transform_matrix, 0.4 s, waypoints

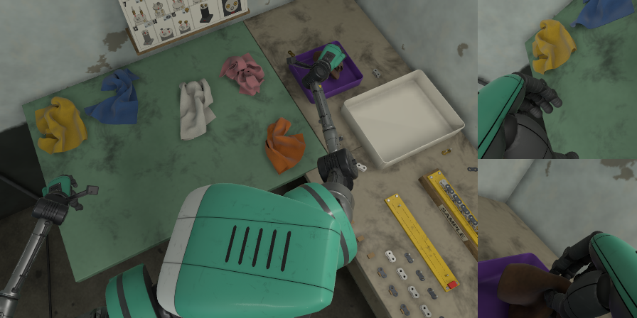R 587 -665 911, 26 -45 -85, 43 -74 52, 10, tips 15 36 123, 21 61 126, 4 60 125, -13 57 122, -27 57 109. L 453 319 983, 0 0 -100, -100 -2 0, 59, tips 14 -9 124, 21 -84 125, 4 -84 125, -13 -85 122, -28 -87 109. Base. Camera -59 29 2042, 35 -17 -92, -45 -90 0
right matrix: 0.865 0.428 0.261 0.587 0.501 -0.737 -0.453 -0.665 -0.001 0.523 -0.852 0.911; gripper: 0.010; thumb: 0.015 0.036 0.123; index: 0.021 0.061 0.126; middle: 0.004 0.060 0.125; ring: -0.013 0.057 0.122; little: -0.027 0.057 0.109
left matrix: 0.015 -1.000 0.000 0.453 -1.000 -0.015 0.005 0.319 -0.005 0.000 -1.000 0.983; gripper: 0.059; thumb: 0.014 -0.009 0.124; index: 0.021 -0.084 0.125; middle: 0.004 -0.084 0.125; ring: -0.013 -0.085 0.122; little: -0.028 -0.087 0.109
base: 0.000 0.000 0.000

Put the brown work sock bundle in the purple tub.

right matrix: 0.865 0.443 0.236 0.585 0.502 -0.763 -0.408 -0.647 0.000 0.472 -0.882 0.891; gripper: 0.000; thumb: 0.016 0.048 0.119; index: 0.020 0.053 0.123; middle: 0.004 0.057 0.123; ring: -0.013 0.055 0.122
left matrix: 0.016 -1.000 0.000 0.453 -1.000 -0.016 0.005 0.319 -0.005 0.000 -1.000 0.983; gripper: 0.060; thumb: 0.015 -0.009 0.124
